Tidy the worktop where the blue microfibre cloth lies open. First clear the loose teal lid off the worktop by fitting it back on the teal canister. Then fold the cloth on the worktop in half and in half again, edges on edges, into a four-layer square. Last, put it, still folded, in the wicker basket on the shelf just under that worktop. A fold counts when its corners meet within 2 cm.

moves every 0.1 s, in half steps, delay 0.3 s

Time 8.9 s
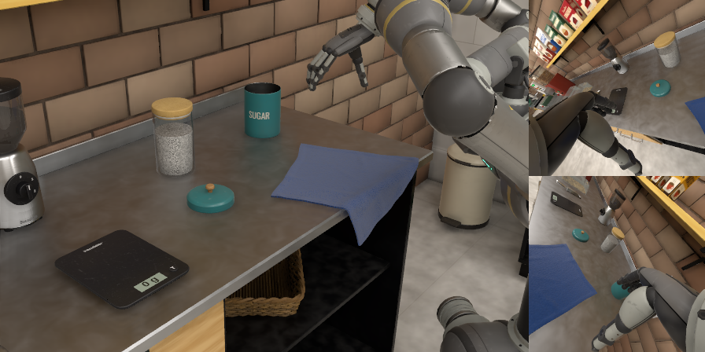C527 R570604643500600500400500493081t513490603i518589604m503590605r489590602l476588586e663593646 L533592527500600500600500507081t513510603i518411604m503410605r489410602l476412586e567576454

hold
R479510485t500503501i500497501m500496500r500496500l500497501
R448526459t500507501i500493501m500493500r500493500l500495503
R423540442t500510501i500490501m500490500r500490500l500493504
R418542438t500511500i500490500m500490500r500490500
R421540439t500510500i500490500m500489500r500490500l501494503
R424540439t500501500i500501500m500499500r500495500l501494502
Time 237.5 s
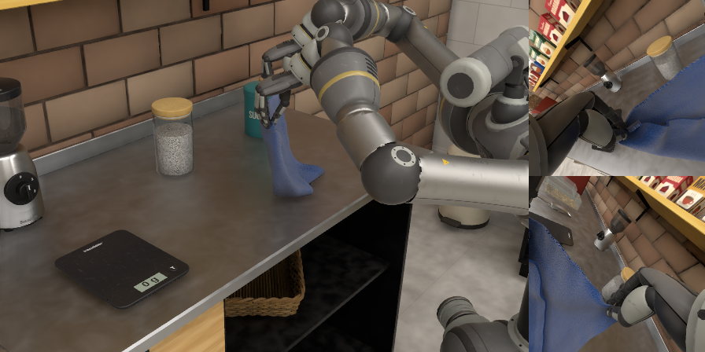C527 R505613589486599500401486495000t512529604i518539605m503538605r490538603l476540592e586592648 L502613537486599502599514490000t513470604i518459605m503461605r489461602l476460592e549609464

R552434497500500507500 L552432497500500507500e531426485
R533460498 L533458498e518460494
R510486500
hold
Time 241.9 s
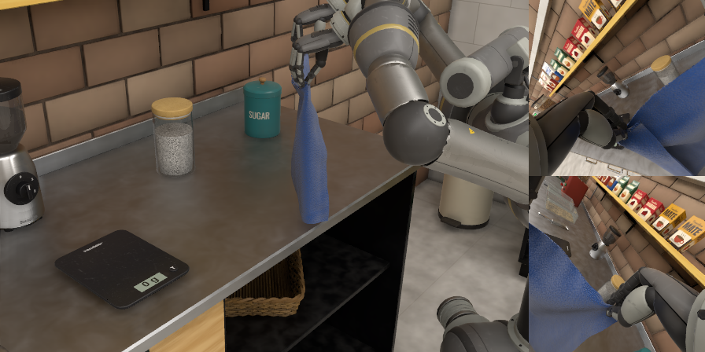C527 R520594588479598499402479495000t512529604i518539605m503539606r490538603l476540592e594588650 L517594536480598502597520490000t513470604i518459605m503461605r489461602l476460592e555590461

hold
hold
hold
hold
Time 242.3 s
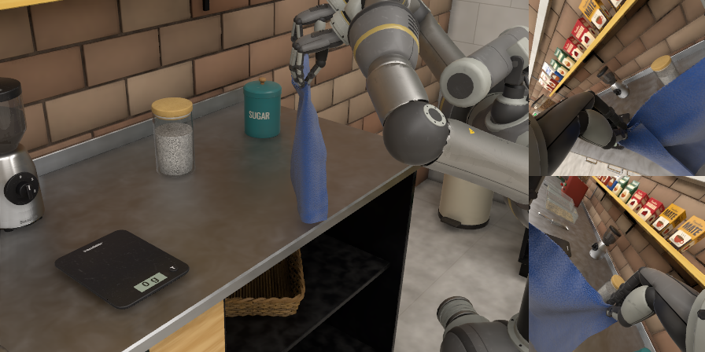C527 R520594588479598499402479495000t512529604i518539605m503539606r490538603l476540592e594588650 L517594536480598502597520490000t513470604i518459605m503461605r489461602l476460592e555590461

hold
hold
hold
hold
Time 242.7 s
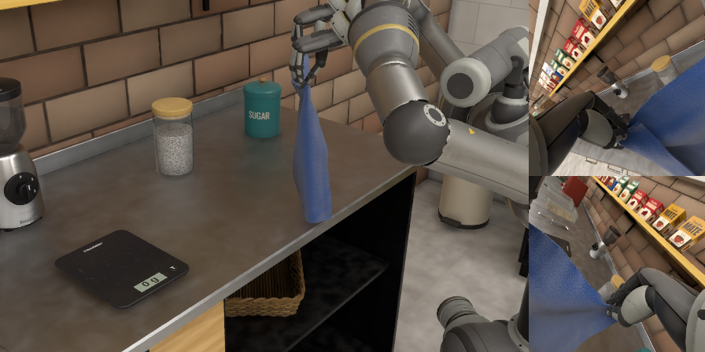C527 R520594588479598499402479495000t512529604i518539605m503539606r490538603l476540592e594588650 L517594536480598502597520490000t513470604i518459605m503461605r489461602l476460592e555590461

hold
hold
hold
hold
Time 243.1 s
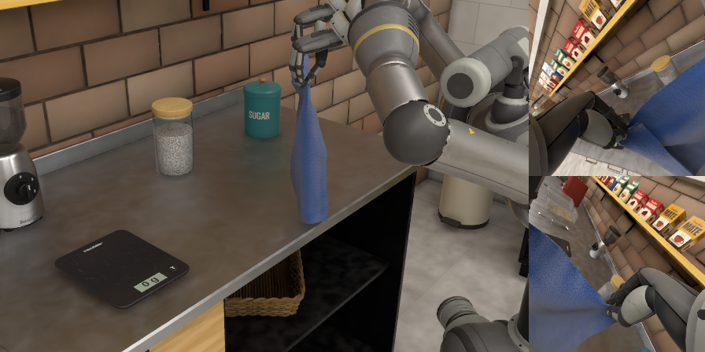C527 R520594588479598499402479495000t512529604i518539605m503539606r490538603l476540592e594588650 L517594536480598502597520490000t513470604i518459605m503461605r489461602l476460592e555590461

hold
hold
hold
hold
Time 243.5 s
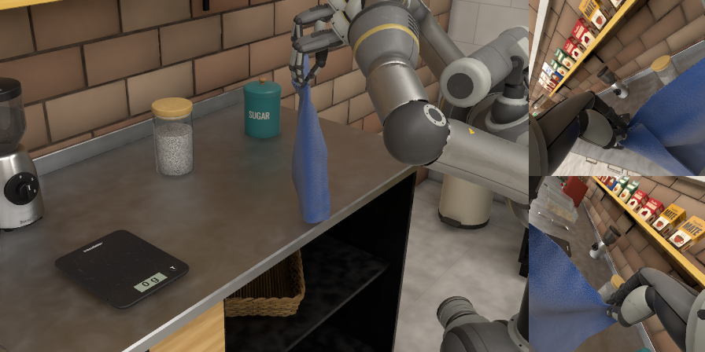C527 R520594588479598499402479495000t512529604i518539605m503539606r490538603l476540592e594588650 L517594536480598502597520490000t513470604i518459605m503461605r489461602l476460592e555590461

hold
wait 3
L498500501500516500500
R498500501 L498500501499532498500
R496500501 L497500500499540498500
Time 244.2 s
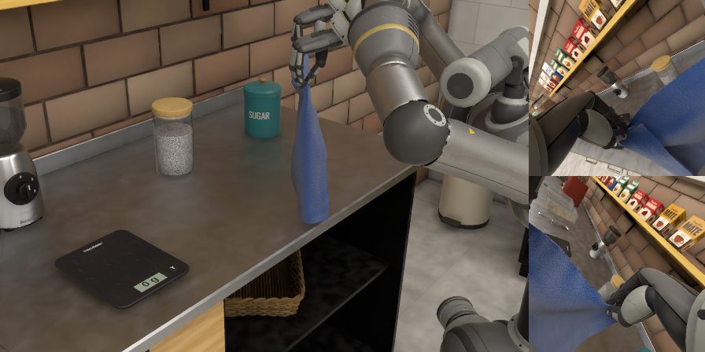C527 R520594588479598499402479495000t512529604i518539605m503539605r490538603l476540592e594588650 L517594536480598502597520490000t513470604i518459605m503461605r489461602l476460592e555590461

R497500502 L496500501499540498500
R497500502 L497500502499540498500
R497500502 L497500502499540498500
R497500502 L496500501499540498500
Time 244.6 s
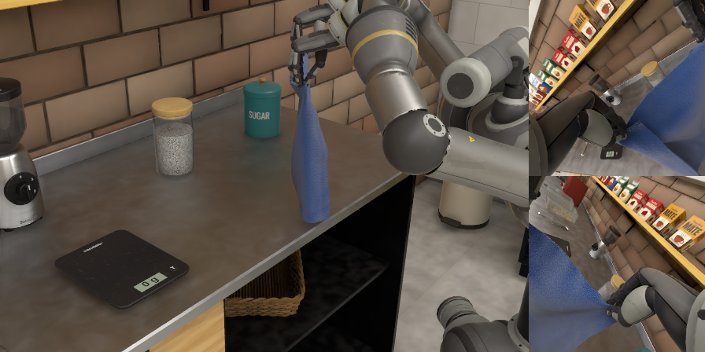C527 R520594589479598499402479495000t512529604i518539605m503539605r490538603l476540592e594588650 L517594536481598505594520472000t513470604i518459605m503461605r489461602l476460592e555594458

R497500502 L496500501498538497500
R497500502 L497500502499538496500
L497500502500540497500
R497500502 L497500502499540498500
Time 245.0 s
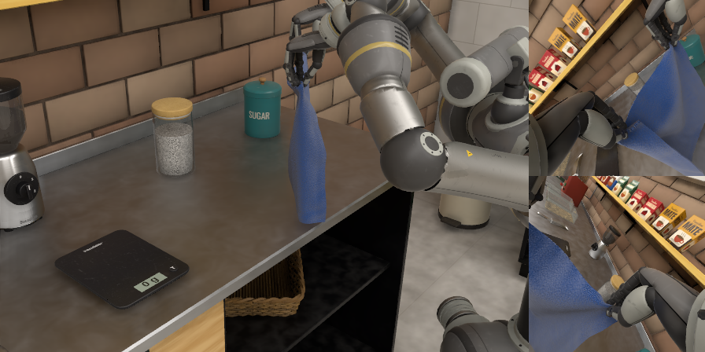C527 R519594589479598499402479495000t512529604i518539605m503539605r490538603l476540592e594588650 L516594537484598509582518445000t514470604i518459605m503462605r489461602l476460592e554599455

L497500502499540498500
R497500502 L497500502499540498500
R497500502 L497500502499538498500
R497500502 L497500502499538498500e495502516
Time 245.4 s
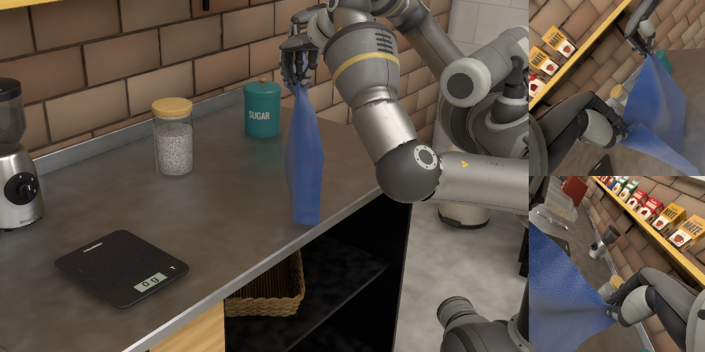C527 R518594589480598499402479495000t512529604i518539605m503539605r490538603l476540592e594588650 L516594537489599512563516424000t514470604i518459605m503462605r489461602l476460592e552604456

L497500502499536498500
R498500501 L498500501499524498500
hold
hold
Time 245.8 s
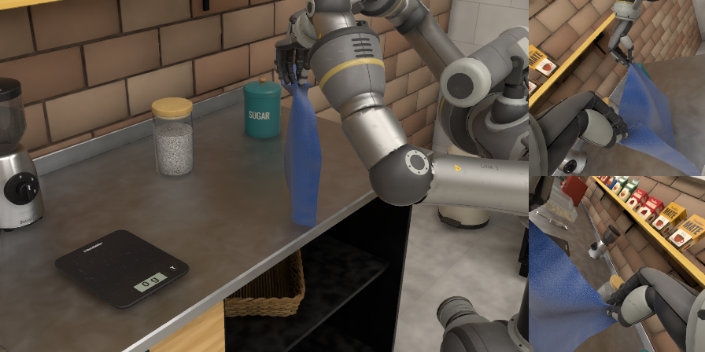C527 R518594590480598499402480495000t512529604i518539605m503539605r490538603l476540592e594589650 L515594538494599514539515409000t514470604i518458605m503463605r489461602l476460592e551606458

hold
hold
hold
hold
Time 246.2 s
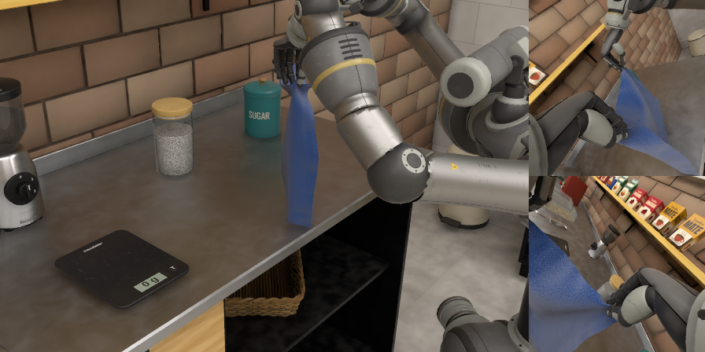C527 R517595590480598499402480495000t512529604i518539605m503539605r490538603l476540592e593589650 L515594538497599514529514405000t515470604i518458605m503463605r489461602l476460592e550606460

hold
hold
hold
hold
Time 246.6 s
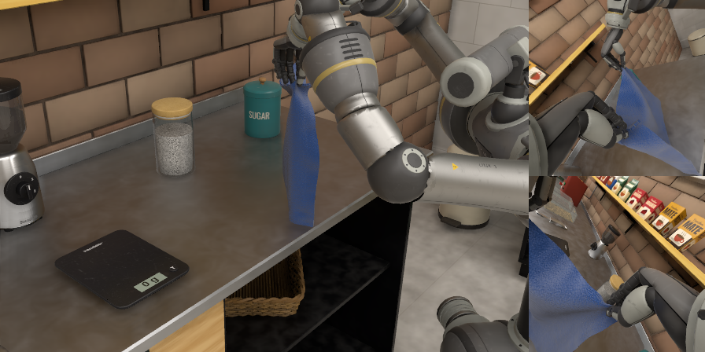C527 R517594590480598499402480495000t512529604i518539605m503539606r490538603l476540592e594588650 L515594538496599514529514405000t515470604i518458605m503463605r489461602l476460592e550606460

hold
hold
hold
hold
hold
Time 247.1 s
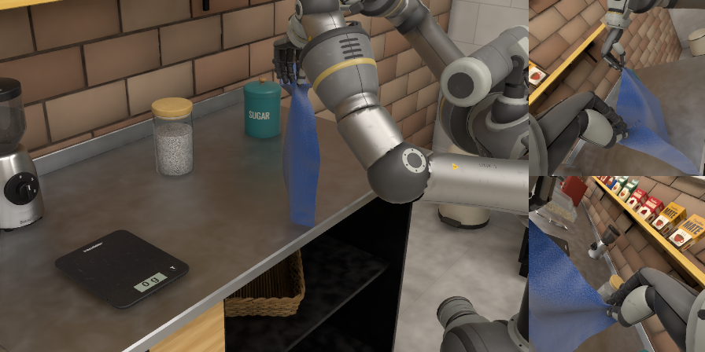C527 R517594590480598499402479495000t512529604i518539605m503539605r490538603l476540592e594588650 L515594538496599514529514405000t515470604i518458605m503463605r489461602l476460592e550606460

hold
hold
hold
hold
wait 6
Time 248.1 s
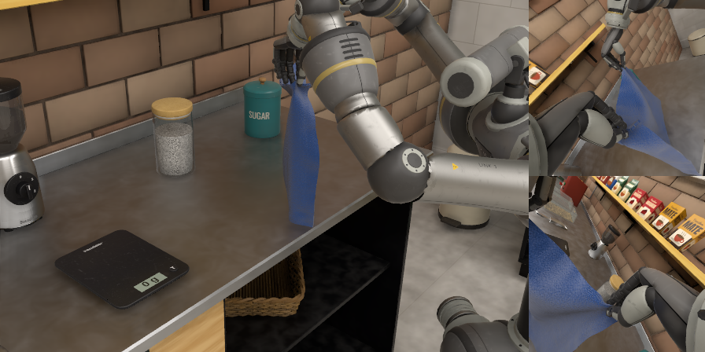C527 R517594590480598499402479495000t512529604i518539605m503539606r490538603l476540592e594588650 L515594538496599514529514405000t515470604i518458605m503463605r489461602l476460592e550606460

R536502499 L536502499498504501500
R574504496 L571504496498506501500
R591502496 L590502494500508500500
R588504496e528524519 L588506496500508500500
R578516495 L578518495499508498500
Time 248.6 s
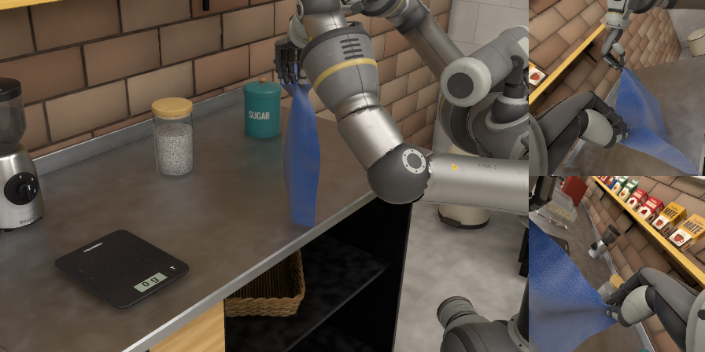C527 R520595590480598499402480495000t512529604i518539605m503539606r490538603l476540592e595589650 L517594538496599513528514405000t515470604i518458605m503463605r489461602l476460592e550607459

R562526497500500497500 L562528497499510498500e505516476
R519540499499500496500 L518542502499510498500
R471554501501500494500 L471556501497508500500
R439566505501498492500 L441568503496506498500
